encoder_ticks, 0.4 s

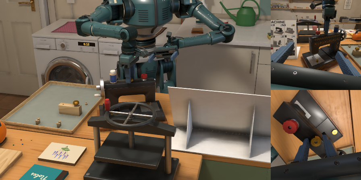R joints 87 41 -84 72 -93 94 161, 565 -282 217, 0 0 -100, 76 -65 0, 35. L joints 63 27 -103 125 -33 -62 -98, 414 -74 229, 76 -64 -6, -64 -74 -21, 110. Torso joints 500. Base. Camera 2088 -742 888, -87 27 -42, 31 95 -3
3042,2516,1096,2869,984,3113,3884,35,2766,2360,877,3470,1669,1345,937,110,500,0,0,2048

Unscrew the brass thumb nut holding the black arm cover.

3042,2515,1096,2868,984,3113,3885,0,2766,2360,877,3470,1669,1345,937,110,500,0,0,2048
